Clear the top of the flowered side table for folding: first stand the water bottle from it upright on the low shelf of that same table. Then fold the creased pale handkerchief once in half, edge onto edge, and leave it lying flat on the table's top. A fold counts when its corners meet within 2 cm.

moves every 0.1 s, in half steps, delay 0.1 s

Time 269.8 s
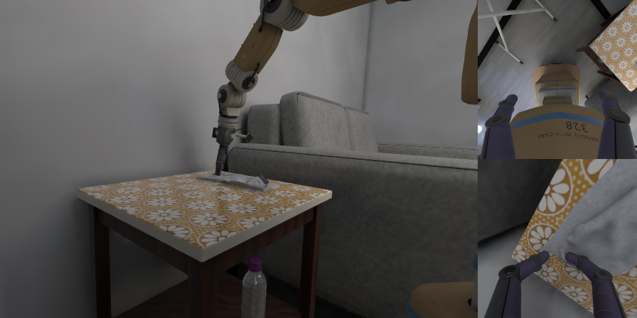C506 R489532457486596523487522403025t500479646i500520646e528427406 L523433278500600500493500600126t500575646i500426647e556368228

R500500500
hold
Ri500501501
hold
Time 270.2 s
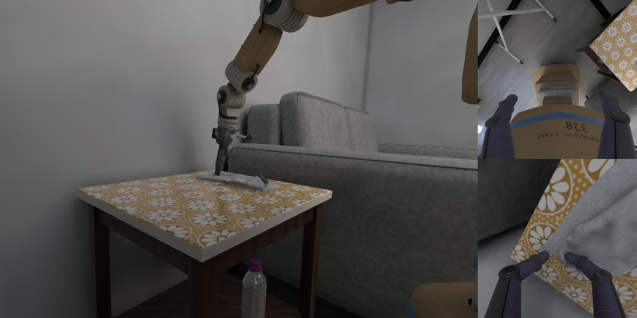C506 R489533457486596523487522403024t500479646i500519646e528428406 L523433278500600500493500600126t500575646i500426647e556368228

hold
R502494498i500502502
R502490498
R502490502504502503500
R501492504507502506500
R501494506509500508500i500500499
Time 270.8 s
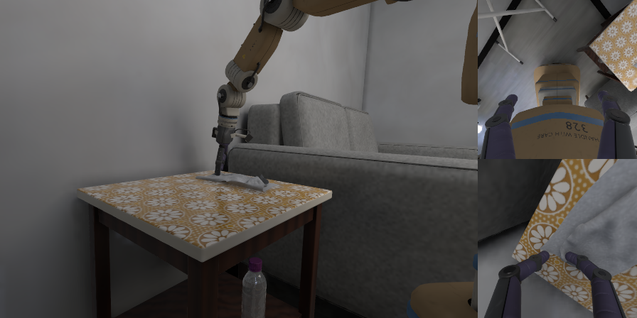C506 R489532458486596524487522403025t500479646i500521648e528427406 L523433278501600500493500600126t500575646i500426647e556368228

R501494506509500508500
R500494510507500506500
R501494513505500503500
R502496509
